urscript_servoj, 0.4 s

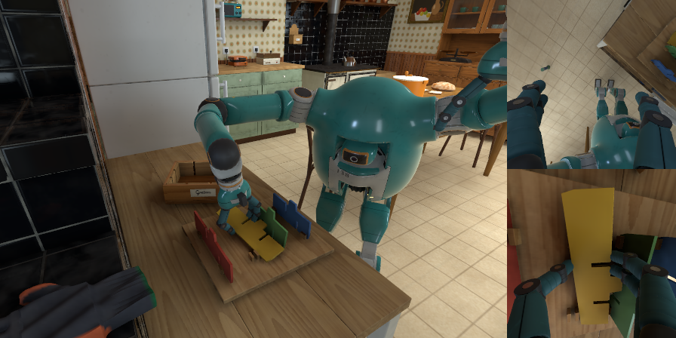R joints 104 68 -71 87 103 -96 -110, 523 -253 39, -25 4 -97, -86 45 24, 50, tips 0 -34 145, 12 33 146, -12 33 146. L joints 147 76 -75 94 -58 115 -31, 448 222 350, 0 0 -100, 0 -100 0, 126, tips 0 75 145, 12 -74 147, -12 -74 147. Torso joints 356. Camera 1078 41 512, -81 -38 -44, -42 91 0
servoj([1.8079, 1.1943, -1.2370, 1.5226, 1.8035, -1.6838, -1.9247]) # right
rq_move(154) # right
set_thumb([0.000, -0.034, 0.145]) # right
set_index([0.012, 0.033, 0.146]) # right
set_middle([-0.012, 0.033, 0.146]) # right
servoj([2.5657, 1.3294, -1.3032, 1.6481, -1.0111, 2.0082, -0.5454]) # left
rq_move(0) # left
set_thumb([0.000, 0.075, 0.145]) # left
set_index([0.012, -0.074, 0.147]) # left
set_middle([-0.012, -0.074, 0.147]) # left
set_torso([0.356])

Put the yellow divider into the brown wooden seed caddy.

servoj([1.8477, 1.2058, -1.2114, 1.5210, 1.8291, -1.7413, -1.9148]) # right
rq_move(183) # right
set_thumb([0.000, -0.011, 0.139]) # right
set_index([0.012, 0.015, 0.143]) # right
set_middle([-0.012, 0.015, 0.142]) # right
